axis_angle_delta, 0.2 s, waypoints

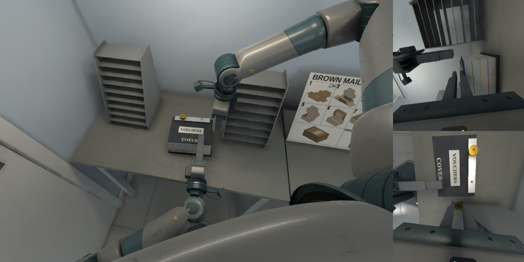R 490 -239 132, 0 0 -100, 83 -56 0, 22. L 464 -157 110, 92 -40 1, 1 -1 -100, 10. Base. Camera 121 -24 711, 53 -18 -83, -31 -95 0

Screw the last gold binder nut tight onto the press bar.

right position: 3.6 1.4 0.4; rotation: 0.19 -0.98 -0.11 0.3; gripper: 0.0
left position: 0.0 0.0 -0.4; rotation: 0.38 0.92 -0.10 0.6; gripper: 1.1
base: 0.0 0.0 0.0
